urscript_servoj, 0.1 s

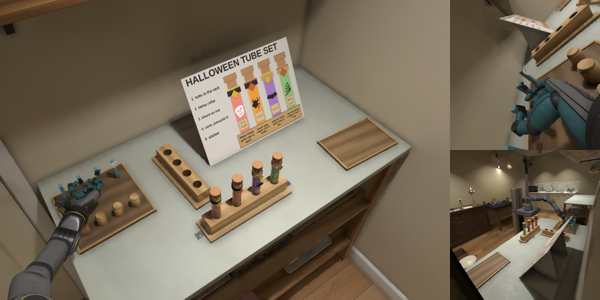R joints -27 81 -45 68 84 -26 85, 733 -107 77, 100 -3 -2, -4 -95 -32, 15, tips 14 20 90, 14 59 91, 5 37 63. Torso joints 592. Base. Camera -68 -58 960, 55 -39 -74, -58 -82 0
servoj([-0.4712, 1.4158, -0.7889, 1.1850, 1.4609, -0.4475, 1.4879])
rq_move(207)
set_thumb([0.014, 0.020, 0.090])
set_index([0.014, 0.059, 0.091])
set_middle([0.005, 0.037, 0.063])
set_torso([0.592])
set_base([0.000, 0.000, 0.0000])

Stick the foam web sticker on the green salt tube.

servoj([-0.4688, 1.4162, -0.7848, 1.1795, 1.4712, -0.4511, 1.4747])
rq_move(206)
set_index([0.014, 0.058, 0.091])
set_middle([0.005, 0.037, 0.062])
set_base([0.000, 0.000, -0.0001])
